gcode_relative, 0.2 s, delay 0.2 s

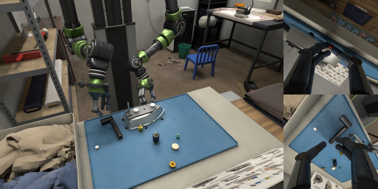R 416 -198 958, 0 -1 -100, -82 58 0, 22, tips 0 -20 146, 12 19 147, -12 19 147. L 304 47 823, 75 -24 -62, -7 90 -43, 1, tips 0 9 144, 12 -12 147, -12 -6 146. Base. Camera 975 -220 1419, -76 27 -59, 36 93 -4

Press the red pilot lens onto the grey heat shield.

T2 G91 G1 X0.0 Y0.0 Z0.0 A0.0 B0.0 C0.0 S0.0
T2 M100 (index) 0.0 1.4 -0.5
T2 M100 (middle) 0.0 1.2 0.1
